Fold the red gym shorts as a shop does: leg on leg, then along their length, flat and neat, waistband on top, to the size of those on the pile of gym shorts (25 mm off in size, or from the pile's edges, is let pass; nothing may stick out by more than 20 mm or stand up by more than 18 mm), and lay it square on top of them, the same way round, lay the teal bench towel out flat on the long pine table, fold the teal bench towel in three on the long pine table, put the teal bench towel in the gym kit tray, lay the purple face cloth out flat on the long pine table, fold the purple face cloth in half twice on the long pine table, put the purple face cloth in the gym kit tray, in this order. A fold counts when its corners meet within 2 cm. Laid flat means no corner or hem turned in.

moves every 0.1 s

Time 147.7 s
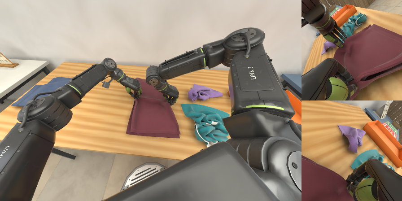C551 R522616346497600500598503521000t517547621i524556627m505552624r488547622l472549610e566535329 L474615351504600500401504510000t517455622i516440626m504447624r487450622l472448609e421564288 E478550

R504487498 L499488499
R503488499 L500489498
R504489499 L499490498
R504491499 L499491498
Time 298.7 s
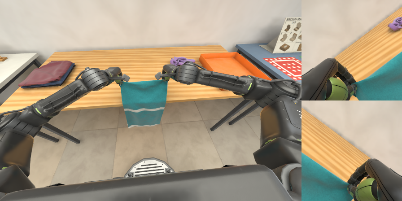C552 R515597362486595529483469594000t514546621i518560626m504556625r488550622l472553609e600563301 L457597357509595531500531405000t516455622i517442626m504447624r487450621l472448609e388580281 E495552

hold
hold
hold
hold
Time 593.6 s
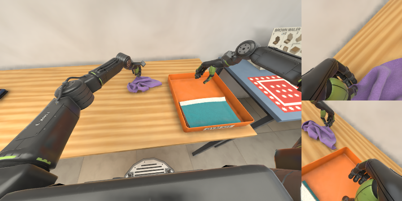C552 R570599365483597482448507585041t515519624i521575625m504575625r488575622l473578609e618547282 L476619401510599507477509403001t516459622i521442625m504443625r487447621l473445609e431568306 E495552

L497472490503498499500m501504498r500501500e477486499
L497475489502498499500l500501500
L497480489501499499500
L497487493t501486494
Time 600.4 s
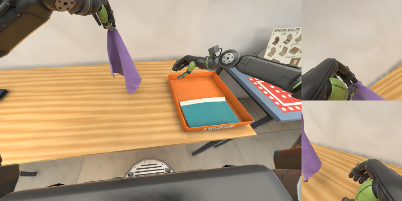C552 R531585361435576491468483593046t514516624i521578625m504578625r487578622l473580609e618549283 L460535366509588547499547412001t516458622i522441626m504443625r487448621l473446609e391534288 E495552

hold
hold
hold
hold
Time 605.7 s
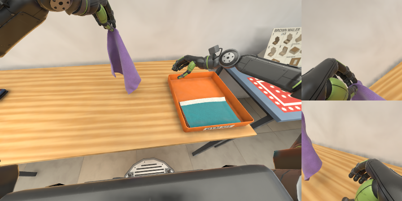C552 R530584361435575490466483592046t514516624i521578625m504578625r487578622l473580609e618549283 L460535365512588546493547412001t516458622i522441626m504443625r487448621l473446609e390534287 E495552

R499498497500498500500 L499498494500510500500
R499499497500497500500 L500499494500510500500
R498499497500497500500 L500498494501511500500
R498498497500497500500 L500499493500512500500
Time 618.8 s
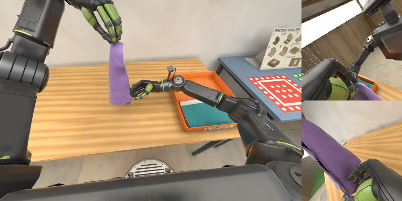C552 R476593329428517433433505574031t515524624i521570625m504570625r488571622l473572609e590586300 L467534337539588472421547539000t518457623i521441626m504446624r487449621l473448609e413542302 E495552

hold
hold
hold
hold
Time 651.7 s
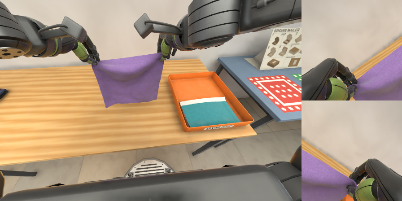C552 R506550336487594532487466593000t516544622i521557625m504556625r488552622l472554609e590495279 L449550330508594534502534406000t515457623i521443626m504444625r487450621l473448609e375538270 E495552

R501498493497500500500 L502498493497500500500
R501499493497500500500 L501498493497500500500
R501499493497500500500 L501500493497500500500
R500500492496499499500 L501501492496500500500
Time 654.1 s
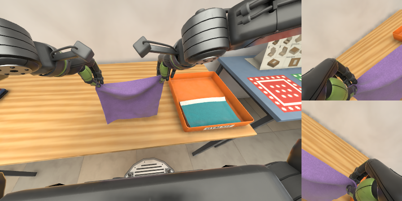C552 R506566324490599508486491599000t516544622i521557625m504556624r488552622l472554609e588496283 L450566319508599509502509400000t515458623i521443626m504444625r487450621l473448609e374541270 E495552

R501507511503500500500 L500507510503500500500
R501507510503500501500 L500507509503500500500
R500506509504500501500 L500506509503500500500
R500507508504500500500 L500506509503500500500
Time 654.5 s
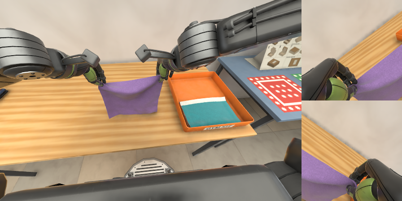C552 R506569329489599512486486598000t516544622i521557625m504556624r488552622l472554609e587498286 L450569323508599513502513401000t515458623i521443626m504444625r487450621l473448609e374543270 E495552

R500507508503500500500 L499506509504500500500
R500506509503500501500 L499506508504500500500
R500505509503500501500 L500506508503500500500
R501505508503500500500e496501504 L500505508503500500500
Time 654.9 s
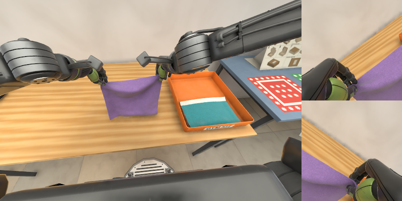C552 R505572333489598516486482597000t516544622i521557625m504556624r488552622l472554609e586500289 L449572328509598518502518402000t515458623i521443626m504444625r487450621l473448609e374546270 E495552

R501505508503501500500 L501504507503500500500
R500504507503501501500 L500504507503499500500
R500503507503500501500 L500504507503500500500
R501503507 L500503507502500501500
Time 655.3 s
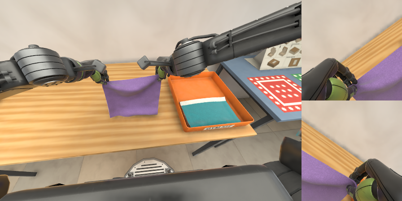C552 R505574337488597520486478597000t516544622i521557625m504556624r488552622l472554609e585501291 L449574332509597522502522402000t515457623i521443626m504444625r487450621l473448609e374548270 E495552

R501503506502500500500 L500502506502500501500
R501502505502500500500 L500502505502500500500
R500501502 L500501502
hold
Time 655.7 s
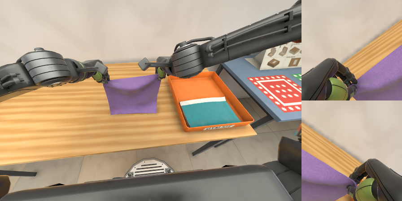C552 R505576339488597522486476596000t516544622i521557625m504556624r488552622l472554609e584502292 L449576334508597524502524403000t515457623i521443626m504444625r487450621l473448609e374549270 E495552

R501499499 L501499499
hold
hold
hold
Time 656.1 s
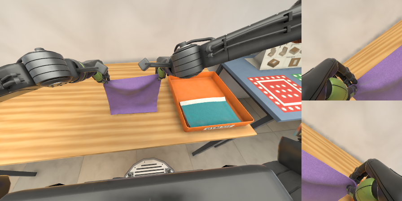C552 R505576340488597522486476596000t516544622i521557625m504556624r488552622l472554609e584503292 L449576334508597524502524403000t515457623i521443626m504444625r487450621l473448609e374549270 E495552

hold
hold
hold
hold
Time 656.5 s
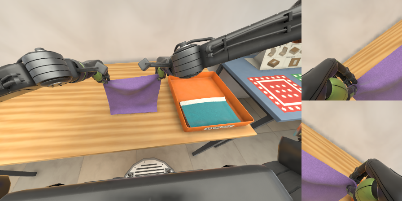C552 R505576340488597522486476596000t516544622i521557625m504556624r488552622l472554609e584503292 L449576334508597524502524403000t515457623i521443626m504444625r487450621l473448609e374549270 E495552

hold
hold
hold
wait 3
R500502502 L500502502501500500500
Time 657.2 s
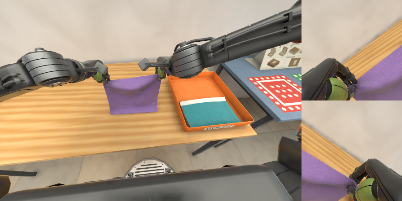C552 R505576340488597522486476596000t516544622i521557625m504556624r488552622l472554609e584503292 L449576334508597524502524403000t515457623i521443626m504444625r487450621l473448609e374549270 E495552

R500504505 L500504505
R500506508 L500506507502500500500
R500507509 L500507508
R500508509499500500500 L500508508502500500500
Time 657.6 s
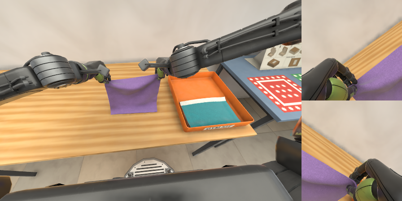C552 R505578343488597522486476596000t516544622i521557625m504556624r488552622l472554609e584505295 L449578337509596526502526403000t515457623i521443626m504444625r487450621l473448609e374551271 E495552

R500508509 L500508508502500501500
R501508509 L500508509502500501500
R501509510 L500508510502500500500
R500510511500500500500e501515511 L499509510503499500500
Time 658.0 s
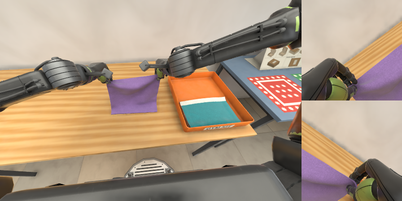C552 R505583347488597521486477596000t516544622i521557625m504556624r488552622l472554609e583508298 L448582342508596529502529404000t515457623i521443626m504444625r487450621l473448609e375553272 E495552

R500510511499500500500e501516511 L499510510503500500500
R500510512 L500511511503500500500
R500511512 L500511511
R500512512499500500500 L500511511502500500500
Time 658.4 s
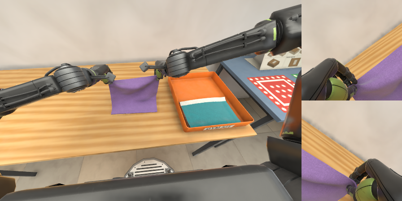C552 R504588353488597520486478597000t516544622i521557625m504556624r488552622l472554609e582514302 L448588347508594532502532405000t515457623i521443626m504444625r487450621l473448609e376557272 E495552

R500511512 L499511512503500500500
R500512512498500500500 L499512512504500500500e502505502
R500512513497500500500e497513508 L499513512504500500500
R500513513497500499500e500517509 L500512512504500500500
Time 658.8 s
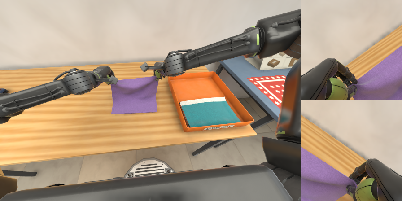C552 R504593358489598516486482597000t516544622i521557625m504556624r488552622l472554609e581518305 L447593353508593536502536407000t515457623i521443626m504444625r487450621l473448609e376559273 E495552

R500513513497500499500e497516509 L500513512504500500500
R500512514497500500500 L500513512504500500500
R500512514496500500500 L499513511504500501500
R500513513496500500500 L499513511504500501500
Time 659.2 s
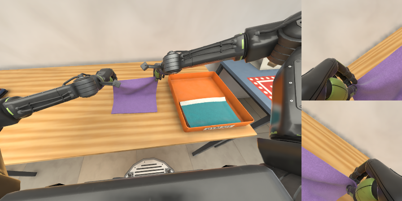C552 R503599364490599511486488598000t516544622i521557625m504556624r488552622l472554609e579523308 L447599358508591541501541409000t515457622i521443626m504444625r487450621l473448609e378563274 E495552

R500513513497500500500 L499513512504500500500
R500513513497500500500 L500514512504500500500
R500513513497500499500 L500513512504500500500
R500512513496500499500 L499513511504500500500
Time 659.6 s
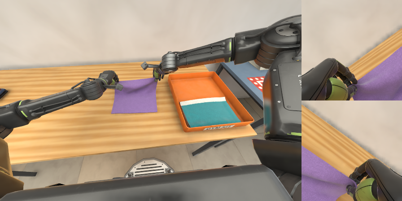C552 R503606370490599506485493599000t516544622i521557625m504556624r488552622l472554609e575528311 L447605364508588546501546411000t515457622i521443626m504444625r487450621l473448609e380568275 E495552

R500512513496500500500e494517507 L499513511505500500500
R499512513496500500500e494518507 L500513511505500500500
R501513513496501499500 L500513510504500500500
R500511512497500500500 L500512510504500500500
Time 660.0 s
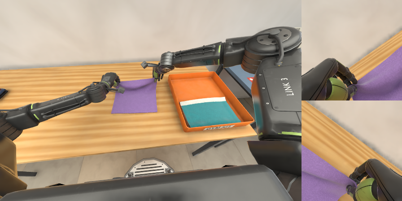C552 R502612376492600499486500599000t516544622i521557625m504556624r488552622l472554609e572534314 L446611369508585552501552414000t515457622i521443626m504444625r487450621l473448609e382573276 E495552

R499512511497500500500 L499512510504499500500
R500511512496500499500 L499512510504499500500
R500511511496500499500 L499511510504500501500
R500510511497500500500 L500510509
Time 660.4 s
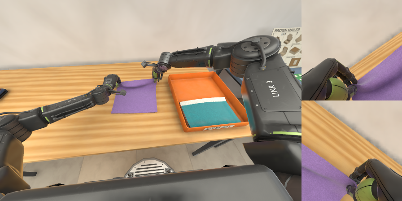C552 R502617381493599493486506599000t516544622i521557625m504556624r488552622l472554609e568539316 L446617374507582556502556417000t515457622i521443626m504444625r487450621l473448609e384578277 E495552

R500509511497500500500 L500510509503500500500e506506504
R500508510496500500500 L500509509503500500500
R500508510496500500500 L500508508503500500500
R500508509497500499500 L500508507
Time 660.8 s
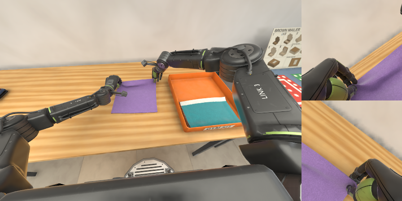C552 R502621385493599487485512598000t516544622i521557625m504556624r488552622l472554609e563545317 L446621378508580559501559420000t515457622i521443626m504444625r487450621l473448609e387581278 E495552

R501507508497500499500t502513495 L500508506502500500500
R500506507497500500500 L500506506502500500500
R501506506498500500500 L499506505502500500500
R500503503499500500500 L500503503
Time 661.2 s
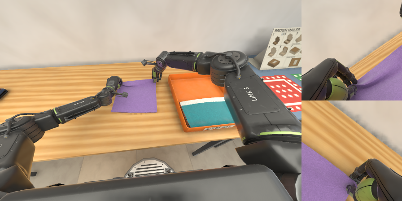C552 R501625389494598482485517598000t516544622i521557625m504556624r488552622l472554609e559550318 L445625381508579561502561421000t515457622i521443626m504444625r487450621l473448609e389584279 E495552

hold
hold
R501498499
hold
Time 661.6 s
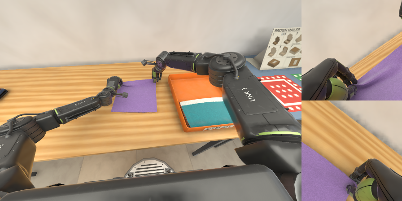C552 R501625389494598482486517597000t516544622i521558625m504556624r488552622l472554609e558550318 L445625382508578561501562421000t515457622i521442626m504444625r487450621l473448609e389584279 E495552

hold
L500499500
hold
L501498500
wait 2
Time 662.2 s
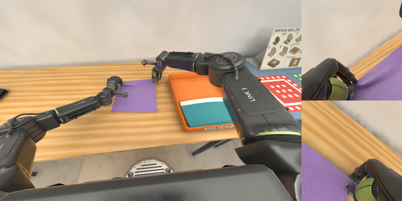C552 R501625389494598482486517597000t516544622i521558625m504556624r488552622l472554609e558550318 L445625382508578561501562421000t515457622i521442626m504444625r487450621l473448609e389584279 E495552

hold
R501499500t501510496i500490497 L500498500t502490496i499511496m501504498
R500499501501500500500t501509496i500491497m500498499 L500497501499500500500t502492497i499510497m501504499
R500499501t501505498i500493498m500498500r500501500l500501500 L501496501498500500500t501495498i499508497m500503499r500498500l500498500
R501499501502500500500t500498500i500497499m500501500r500505500l500504500 L501496501498500500500t501502501i500503499m500499500r500494500l500494500
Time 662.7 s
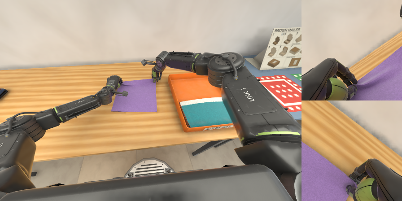C552 R501625390494598483486516598000t516543623i521558626m504556625r488552622l472555609e557551318 L445624383508580560501560420000t515458623i521443626m504444625r487449621l473447609e390583280 E495552

R501498501t499492502i500501500m500502501r500506500l500506500 L501497501498500500500t500506502i500499499m500498500r500492500
R500498502502500500500t499490502i500503500m500505501r500507500l501506500 L501497502498500500500t500509502i500497499m500496500r500492500l500494500
R500498502503500501500t499490502r500505500l500505500 L501496503498500500500t500509501i500496499m500496500l500494500
R500499502i500504500m500504500r500505500l500505500 L501496503498500500500i500495500m500496500r500495500l500493500
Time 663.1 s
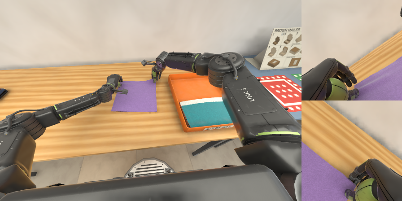C552 R501625391493599486485513598012t515533625i521560626m504560626r488560622l472561609e558551318 L445624384508581558502558418012t515467625i521440625m504440625r487440621l473439609e390581281 E495552

R501498502503501500500t500497500 L501496502498500500500t500503500i500497500l500495500
R500498501503500500500t501497500i500503500m500503500r500504500l500504500 L501496502497500500500t500503500i500497501m500497500r500496500l500495500
R500498501503500501500 L500497503497500500500t500502500
R500498502504500501500t500496500i500504500m500504500r500504500l500504500e499498500 L500497504497500500500t500504500i500496500m500496500r500496500l500496500
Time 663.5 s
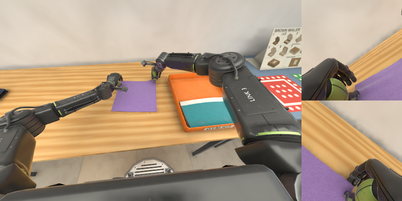C552 R501625393492599490486508599019t515530625i521563626m504563625r488564622l472566609e558550318 L445623385508584554502554416019t515470624i521436626m504437625r487436621l473433609e390579283 E495552

R501498502504500501500e500496499 L501497504496500500500
R501498501504500500500t500496500i500505500m500504500r500504500l500504500 L501496504496500500500t500504500i500496500m500495500r500496500l500496500
R501499500504500500500m500503500l500503500 L500497504496500500500i500497500m500497500
R500496502505500501500t500497500m500503500r500503500l500503500 L500496505496500500500t500503500i500497500m500497500r500497500l500497500
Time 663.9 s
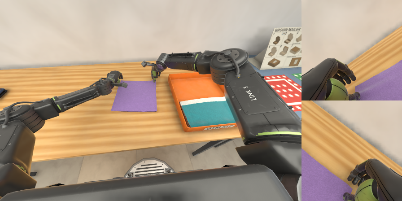C552 R501624394492600497485502599027t515526625i521568626m504568625r488568622l472570609e558548318 L445621388508587549502549413027t515474624i521432625m504432625r487432621l472429609e391576285 E495552

R501497502504501501500 L501497506495500500500e506488509
R501497502504501501500i500501500l500502500 L500497507495500500500e507487510
R501496502504500500500m500501500 L500496508495500500500
R501496502504500500500r500501500 L500496509495500500500t500501500i500499500m500499500r500499500
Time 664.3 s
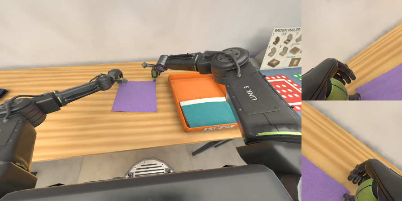C552 R501623396491600503486496599030t515524625i521569626m504569625r488570622l472572609e559547318 L445622391508590542502542409030t515475624i521431625m504431625r487430621l472428609e394572289 E495552

R500494502504501501500 L500494509495500500500
R500493502504501501500 L500493508495500500500
R501490501505501500500 L500492507496500500500
R501488500505501500500e505498499 L500490505496500500500
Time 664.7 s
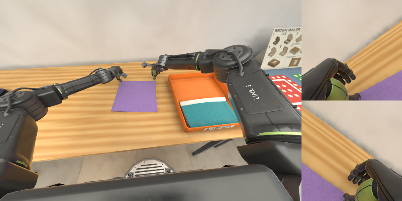C552 R501620397490599509488489599030t515524625i521569626m504570625r488571622l472572609e560545318 L445619394508593536502536407031t515476624i521430625m504430625r487429621l472428609e397567292 E495552

R501487499504501501500e508501499 L500487504496500500500
R501486499504502501500e506499499 L499484503496499500500
R501484498e505497499 L499484501496500500500
R500483497503501500500e503493499 L499484498497500500500
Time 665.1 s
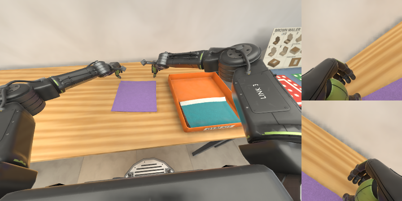C552 R501614397490598514490484598030t515524625i521569626m504570625r488571622l472572609e563544317 L444613396508595530502530405031t515476624i521430625m504430625r487429621l472428609e398561294 E495552

R501483496503501500500 L499483497498500500500
R501483495502501500500 L500483496498500500500
R501483494502501500500 L500483495498500500500
R501482493502501500500 L500483494498500500500
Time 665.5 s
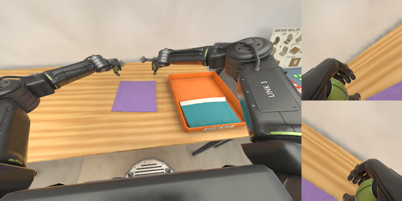C552 R501607396490598519491480598030t515524625i521569626m504570625r488571622l472572609e565540316 L444607394508596527502527404031t515476624i521430625m504430625r487429621l472428609e397557294 E495552

R501484493501501500500 L499483494
R501486494501501501500 L500486494499500500500e498489499
R501491496 L501491496e500492500
hold
